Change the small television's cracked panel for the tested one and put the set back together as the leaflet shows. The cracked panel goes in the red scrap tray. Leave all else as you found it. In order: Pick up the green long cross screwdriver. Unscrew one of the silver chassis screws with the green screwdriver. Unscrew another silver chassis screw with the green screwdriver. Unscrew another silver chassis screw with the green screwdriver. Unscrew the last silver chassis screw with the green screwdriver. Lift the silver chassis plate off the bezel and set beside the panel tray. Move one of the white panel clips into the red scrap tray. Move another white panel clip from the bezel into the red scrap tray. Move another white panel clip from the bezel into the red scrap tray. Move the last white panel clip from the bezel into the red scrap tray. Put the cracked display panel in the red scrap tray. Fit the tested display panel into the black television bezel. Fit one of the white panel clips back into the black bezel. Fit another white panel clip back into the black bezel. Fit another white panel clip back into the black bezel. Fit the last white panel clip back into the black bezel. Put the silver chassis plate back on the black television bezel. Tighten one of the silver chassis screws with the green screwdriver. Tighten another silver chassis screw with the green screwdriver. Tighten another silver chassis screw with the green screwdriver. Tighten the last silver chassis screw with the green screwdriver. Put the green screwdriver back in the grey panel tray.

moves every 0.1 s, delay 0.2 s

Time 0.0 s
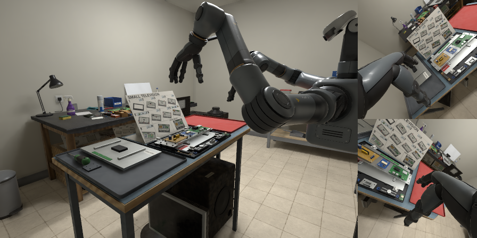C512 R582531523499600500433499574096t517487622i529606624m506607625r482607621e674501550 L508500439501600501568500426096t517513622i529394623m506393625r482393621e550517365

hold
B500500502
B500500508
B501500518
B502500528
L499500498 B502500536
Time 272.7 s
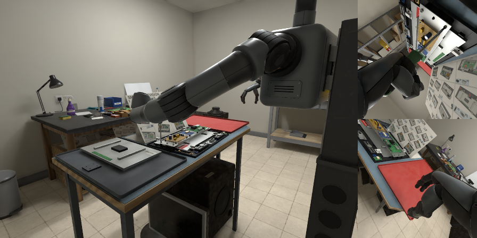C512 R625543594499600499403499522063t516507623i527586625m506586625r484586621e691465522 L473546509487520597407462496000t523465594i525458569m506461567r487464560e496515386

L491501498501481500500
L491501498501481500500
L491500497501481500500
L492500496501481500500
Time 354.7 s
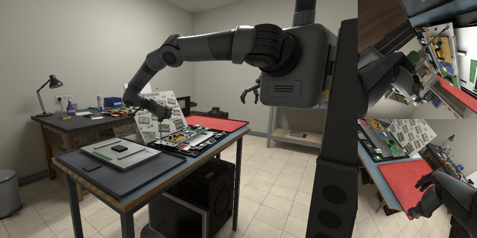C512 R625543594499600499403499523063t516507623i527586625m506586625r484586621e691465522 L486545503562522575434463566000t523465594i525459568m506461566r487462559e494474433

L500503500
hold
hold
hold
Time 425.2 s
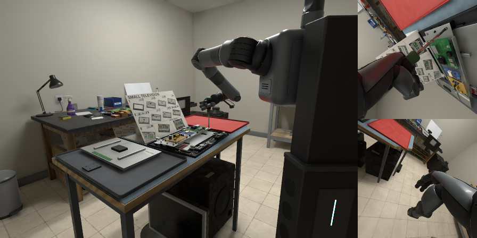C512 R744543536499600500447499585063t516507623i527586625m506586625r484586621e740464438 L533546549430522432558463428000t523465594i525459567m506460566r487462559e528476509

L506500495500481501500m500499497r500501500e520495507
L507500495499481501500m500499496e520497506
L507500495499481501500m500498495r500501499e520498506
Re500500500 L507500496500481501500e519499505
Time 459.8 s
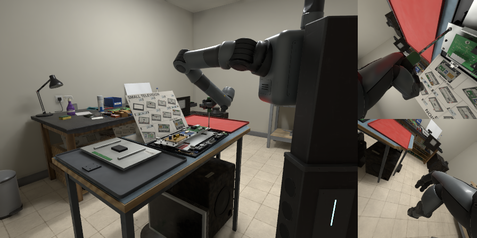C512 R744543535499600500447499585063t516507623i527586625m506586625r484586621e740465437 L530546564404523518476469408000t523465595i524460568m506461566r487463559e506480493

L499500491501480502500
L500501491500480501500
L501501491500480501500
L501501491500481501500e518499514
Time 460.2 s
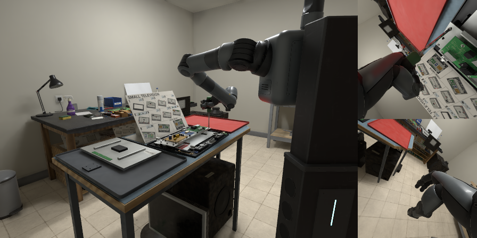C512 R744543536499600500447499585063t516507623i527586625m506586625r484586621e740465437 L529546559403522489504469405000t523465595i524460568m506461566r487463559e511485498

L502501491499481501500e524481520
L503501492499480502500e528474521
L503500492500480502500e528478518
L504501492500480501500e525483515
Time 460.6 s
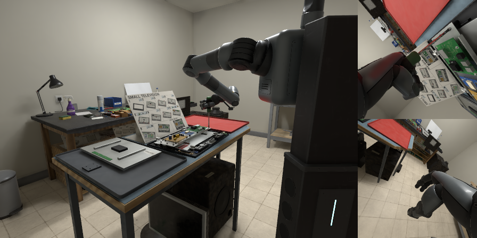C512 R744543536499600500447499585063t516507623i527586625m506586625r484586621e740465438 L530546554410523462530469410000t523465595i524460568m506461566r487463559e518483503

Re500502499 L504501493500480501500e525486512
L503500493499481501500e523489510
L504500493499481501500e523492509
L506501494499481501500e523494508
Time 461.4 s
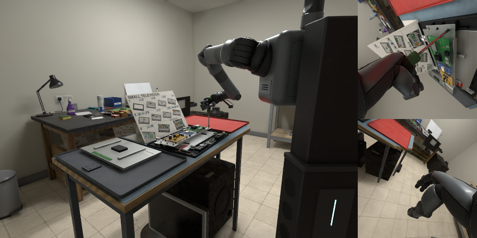C512 R744543535499600500447499585063t516507623i527586625m506586625r484586621e740465437 L536546546446522419575470442000t523465595i524460568m506461566r487463559e538472513

L507500497499481500500e521501504
L508500497499481500500e522503504
L507500497499481501500e523505504
L507501498499481501500e526507503
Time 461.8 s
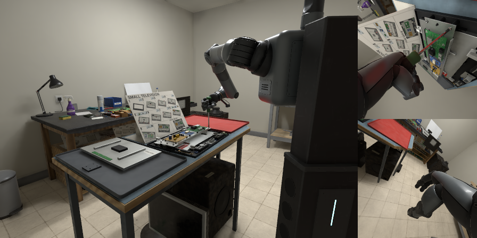C512 R744543536499600500447499585063t516507623i527586625m506586625r484586621e740465437 L540546543472522407589469466000t523465595i524460568m506461566r487463559e546471515

L507501498499481500500e530510503
Re500500500 L507501499499484500500e527510501
L505501499499491500500e515507499
L501501500499497500500
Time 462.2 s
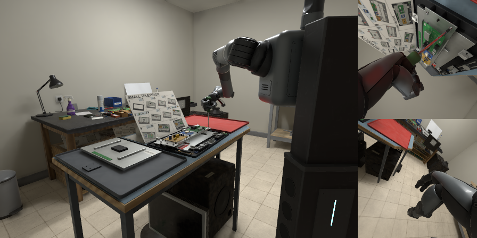C512 R744543536499600500447499585063t516507623i527586625m506586625r484586621e740466437 L545546542500522402595469493000t523465595i524460568m506461566r487463559e558473516

hold
L499501499499500500500
hold
L499497500499502500500
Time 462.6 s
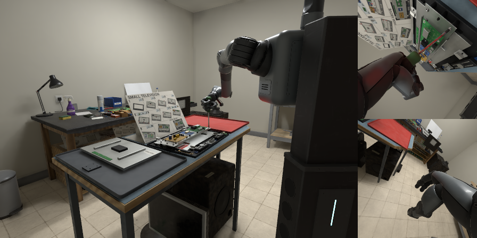C512 R744543535499600500447499585063t516507623i527586625m506586625r484586621e740465437 L546546542509523403595469501000t523465595i524460568m506461566r487463559e561474516

L498494499499504500500
L495492500499509500500e493487499
L492494500500515500500e488485500
L491497501500519500500e486484498
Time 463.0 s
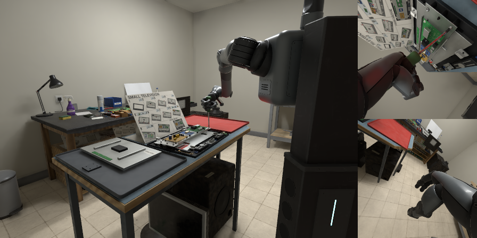C512 R744543536499600500447499585063t516507623i527586625m506586625r484586621e740465437 L546545542506522403595469499000t523465595i524460568m506461566r487463559e561472516

L492498501500519500500e489485498
L492500502500519500500
L492500503500519500500
L493499504500519500500
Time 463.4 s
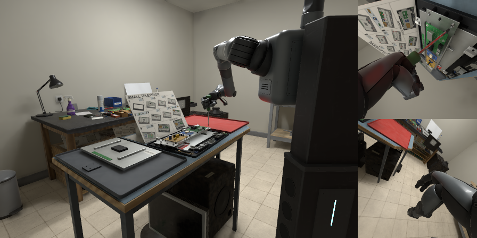C512 R744543536499600500447499585063t516507623i527586625m506586625r484586621e740465438 L542543542481521404592469475000t523465595i524460568m506461566r487463559e556466516

L493499505501519500500e493487497
L492500505501519500500m500498498r500498501e490489497
L492500505500518500500m500497498r500497502e489490496
L493500505500518500500e486492496
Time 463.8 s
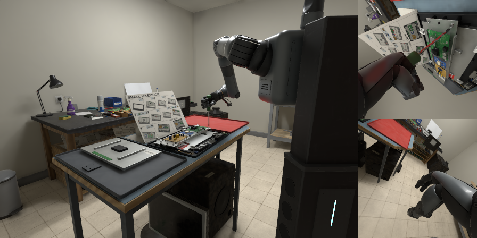C512 R744543536499600500447499585063t516507623i527586625m506586625r484586621e740465438 L537543544455521413581469450000t523465595i524460568m506461566r487463559e555460515

L494500506500519499500m500497497r500497501e484492496
L494500506500519500500m500498495r500498500e483494496
L495500506500518500500m500499494r500499498e483496496
L496500507500518500500e482497495
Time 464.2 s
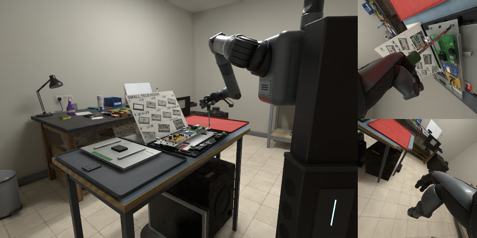C512 R744543536499600500447499585063t516507623i527586625m506586625r484586621e740465437 L533543548432521430563469429000t523465595i524459568m506460567r487461561e549457513

L496500508501519499500e481497495
L496500508500519499500m500499498r500501499e477500494
L496500508500519500500m500499497r500502499e474504493
L497500507500519500500m500498496e473506492
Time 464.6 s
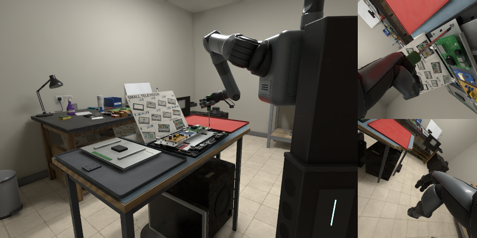C512 R744543536499600500447499585063t516507623i527586625m506586625r484586621e740465437 L530543552415522452541469414000t523465595i524459568m506460566r487462560e541455511

L499500508500518500500m500498495r500501498e473507491
L499500508500518500500r500500498e473509490
L500501508500519500500r500499498e473509488
L500500508500519500500e473509487
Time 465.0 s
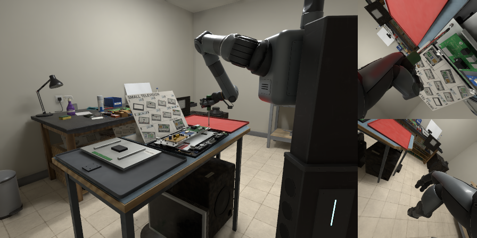C512 R744543536499600500447499585063t516507623i527586625m506586625r484586621e740465438 L529543556405522477515469406000t523465595i524459568m506460566r487464559e530457508

L500499509500519500500e473510485
L500500509501519500500e473510483
L500501508500519500500e474511482
L501500508500519500500e474511480
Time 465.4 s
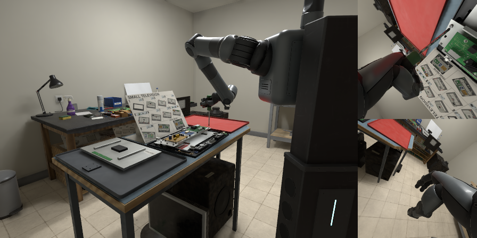C512 R744543536499600500447499585063t516507623i527586625m506586625r484586621e740465438 L529543562402522505488469406000t523465595i524460568m506461566r487463559e519461502

L502501508500519500500e475511479
L503501508500519500500e478509479
L504500508500519500500e481506480
L504500507500519500500e483505480
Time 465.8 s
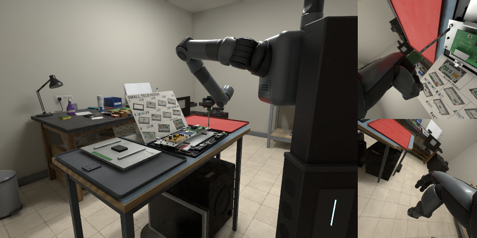C512 R744543536499600500447499585063t516507623i527586625m506586625r484586621e740466437 L530543566408521532462469413000t523465595i524460568m506461566r487463559e508466494

L505500507500519499500e485501481
L505501507500519499500
L505500507500519500500
L503501505500513500500
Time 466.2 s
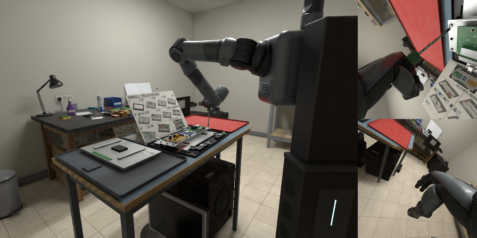C512 R744543536499600500447499585063t516507623i527586625m506586625r484586621e740465437 L533543570421521557439469427000t523465595i524460568m506461566r487463559e500468486

hold
L500500501
hold
hold
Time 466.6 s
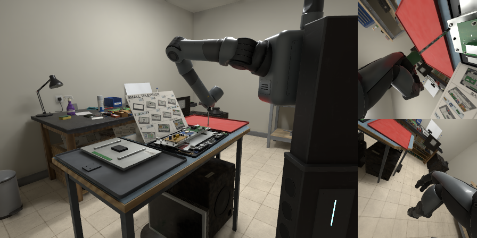C512 R744543536499600500447499585063t516507623i527586625m506586625r484586621e740465438 L535543573433521571427469439000t523465595i524460568m506461566r487463559e498467481

L503500501500506499500
L506499503500514499500
L507499503499518500500
L507500503499519500500
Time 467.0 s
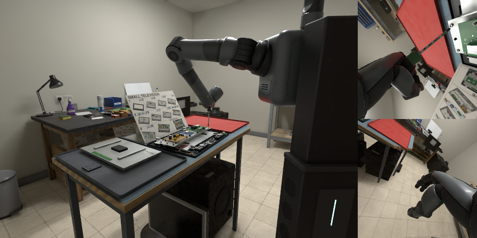C512 R744543536499600500447499585063t516507623i527586625m506586625r484586621e740465438 L536543574435521573424469442000t523465595i524460568m506461566r487463559e497467481

L507500503500520500500
L508499503500520500500
L508500502499519500500e497498494
Re500501500 L508500501499518500500e500495498
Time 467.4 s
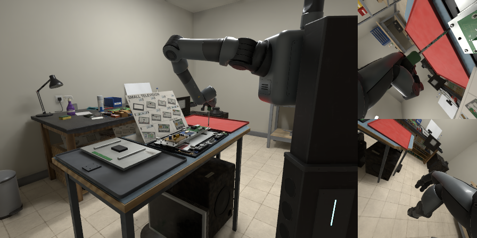C512 R744543536499600500447499585063t516507623i527586625m506586625r484586621e740465438 L540543576458521588411469465000t523465595i524460568m506461566r487463559e494467475

L508500500499518500500e503492502
L508501499499518500500e505489506
L508500500499518500500e509485511
L509501499499519500500e512484515
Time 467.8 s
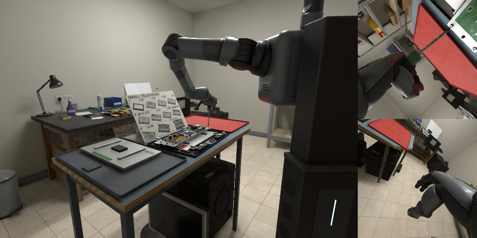C512 R744543536499600500447499585063t516507623i527586625m506586625r484586621e740465437 L545543576484521596405469491000t523465595i524460568m506461566r487463559e494465474

L509500499499519500500
L509500498499519500500
L508500497499519500500
L508500497499518500500
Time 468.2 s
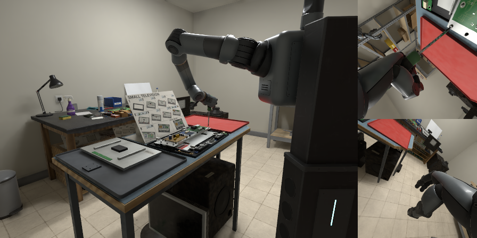C512 R744543536499600500447499585063t516507623i527586625m506586625r484586621e740465437 L549543576511521597407469517000t523465595i524460568m506461566r487463559e498459479

L508500497499518500500
L507500496500519500500
L507500495500519500500
L507500495500519500500
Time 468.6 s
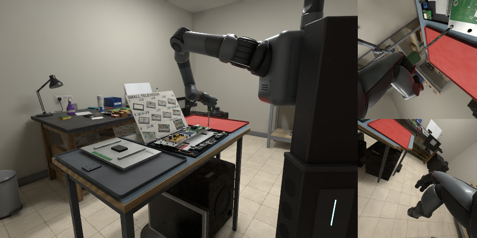C512 R744543536499600500447499585063t516507623i527586625m506586625r484586621e740465437 L554543575538522590415469543000t523465595i524459568m506461566r487463559e503457486

L506500494500519500500
L506500493500518501500
L505500493500518501500
L505500494500519500500e516507517
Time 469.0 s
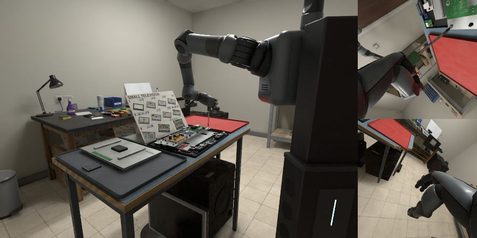C512 R744543536499600500447499585063t516507623i527586625m506586625r484586621e740465437 L558543572563521575431469566000t523465595i524460568m506461566r487463559e508459492

L505500493500519500500
L504500492500518500500
L504500492500518500500
L504500492500519500500
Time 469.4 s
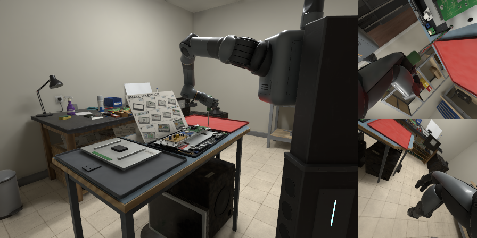C512 R744543536499600500447499585063t516507623i527586625m506586625r484586621e740465438 L561543568581522554453469583000t523465595i524459568m506461566r487463559e514462499

L503500491500519500500
L502500491500519500500
L501501492500518500500
L501501492500518500500
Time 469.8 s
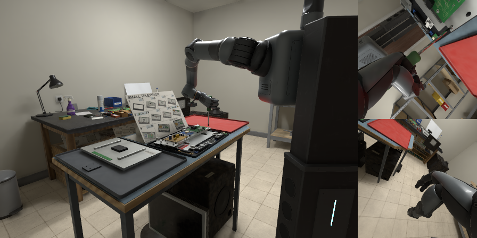C512 R744543536499600500447499585063t516507623i527586625m506586625r484586621e740465438 L563544563593522529478469592000t523465595i524459568m506461566r487463559e521467505

L501501491500519500500
L500500491500519500500
L500499494500514500500
hold
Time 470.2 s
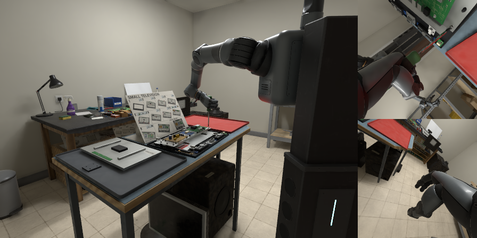C512 R744543536499600500447499585063t516507623i527586625m506586625r484586621e740465438 L564544558598522502505469595000t523465595i524459568m506461566r487463559e531472511

hold
L499500499
hold
L500501500499500500500
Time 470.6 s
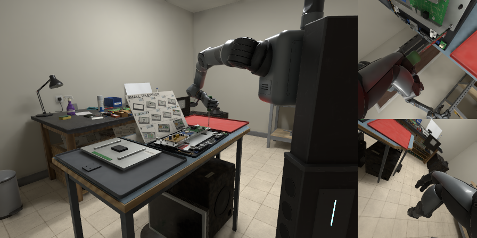C512 R744543536499600500447499585063t516507623i527586625m506586625r484586621e740465438 L564544556597521490517469594000t523465595i524459568m506461566r487463559e536474513

L500501499
L500502499499500500500
L499502500
L499502500
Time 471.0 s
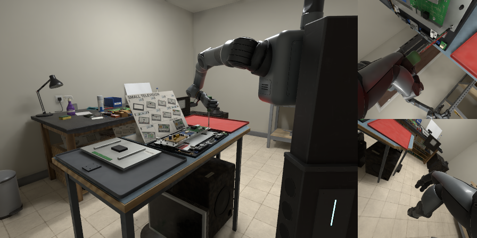C512 R744543536499600500447499585063t516507623i527586625m506586625r484586621e740465438 L564544556597521490517470594000t523465595i524459568m506461566r487463559e536475513

L500502500
L500503500
hold
hold
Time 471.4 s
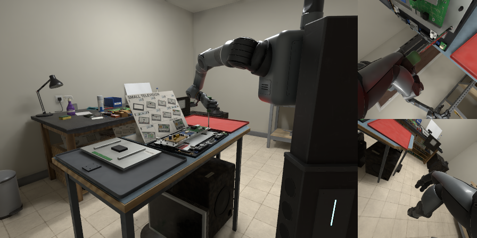C512 R744543536499600500447499585063t516507623i527586625m506586625r484586621e740465438 L563545556597521490516470594000t523465595i524459568m506461566r487463559e537477513

hold
L500500503500494500500
L500501506500488500500
L499501507500484500500m500499499r500499501
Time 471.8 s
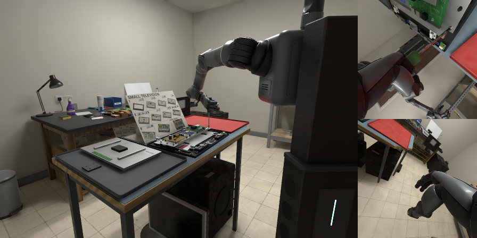C512 R744543536499600500447499585063t516507623i527586625m506586625r484586621e740465438 L563546556597521490517470594000t523465595i524460568m506461566r487463559e537477513

L499502507500481500500m500498498r500498501
L498502508499480500500m500497497r500497502
L497502509499480500500r500497501
L497502509500480500500m500498495r500497501
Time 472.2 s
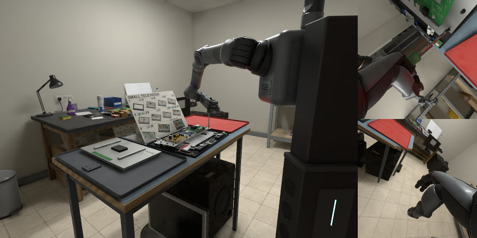C512 R744543535499600500447499585063t516507623i527586625m506586625r484586621e740465438 L564546560597521512495470595000t523465595i524459568m506460566r487463559e531472510

L495502509500480500500m500499494
L494501508500480499500
L494501507500480500500e480489485
L494501507500480500500e480489484
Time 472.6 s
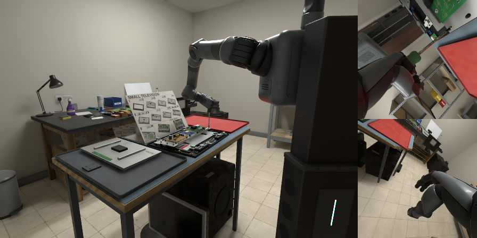C512 R744543535499600500447499585063t516507623i527586625m506586625r484586621e740465438 L563546565589521540467470590000t523465595i524459568m506460566r487462560e524465506

L493501507500481500500e483490485
L493501507500481500500e481493483
L493501507500480500500e481494482
L493500507500480500500e484493483
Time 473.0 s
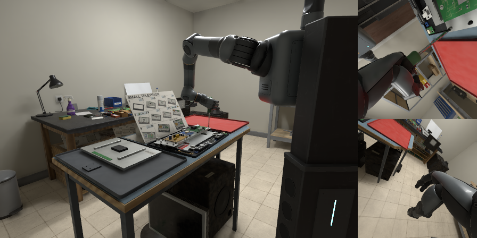C512 R744543536499600500447499585063t516507623i527586625m506586625r484586621e740465438 L560545570574521564442470576000t523465595i524459568m506460566r487462560e516460500

L492500506500480501500e483496482
L492500505500481501500e481499480
L491500504500481500500
L491501504500480500500
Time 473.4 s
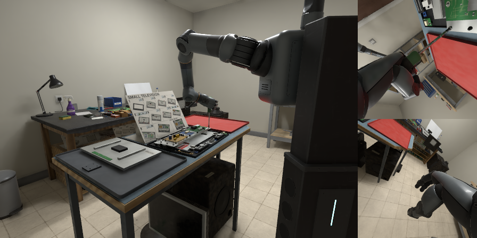C512 R744543536499600500447499585063t516507623i527586625m506586625r484586621e740465438 L556545573551521583422471555000t523465595i524459568m506460566r487462560e508458492

L492501504500480501500e485506481
L492500503500480501500e484509480
L490500502500480500500e485510481
L491500501500481500500
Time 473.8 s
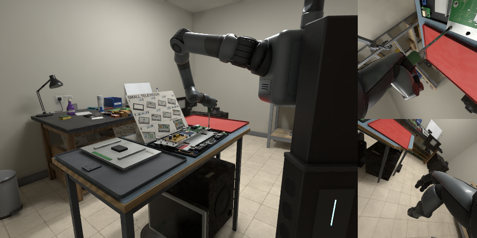C512 R744543536499600500447499585063t516507623i527586625m506586625r484586621e740465438 L552545576525521595409471530000t523465595i524459568m506460566r487462560e502459484

L492500500500481500500
L492500499500481500500
L492500499500481500500
L492500499500481500500
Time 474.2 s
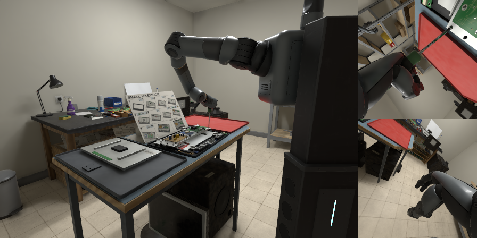C512 R744543536499600500447499585063t516507623i527586625m506586625r484586621e740465438 L547545577496521598404471502000t523465595i524459568m506460566r487461560e496464477

L490500499500481500500
L490500498500480500500e502501505
L490500496500480501500e504499508
L490500495500480501500e505501510
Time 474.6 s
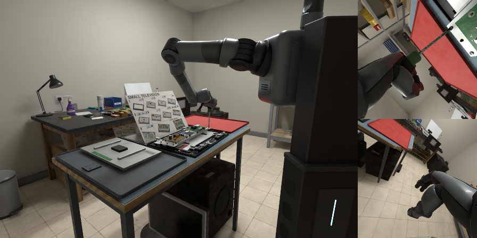C512 R744543536499600500447499585063t516507623i527586625m506586625r484586621e740465438 L542545576469521593407471476000t523465595i524459568m506460566r487461560e493470474

L490500495500479500500e506502512
L492500495500481500500
L494500495500485501500
L497500497500491501500
